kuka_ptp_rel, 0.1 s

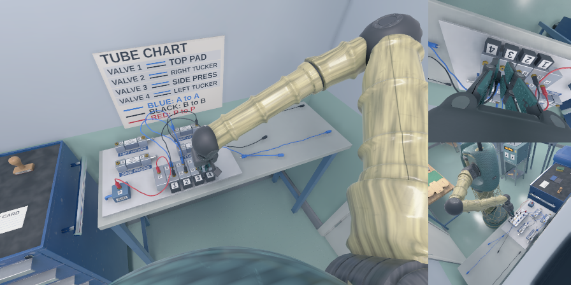R joints 109 41 50 133 -120 -62 98, 594 -129 122, 35 0 -94, -1 100 -1, 14. Torso joints 765. Base. Head -18 47. Camera 126 -25 763, 65 -21 -73, -31 -95 0

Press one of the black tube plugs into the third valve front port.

PTP_REL {A1 -0.05, A2 -0.10, A3 -0.03, A4 -0.35, A5 -0.43, A6 0.36, A7 -0.34}
GRIP(0.0)
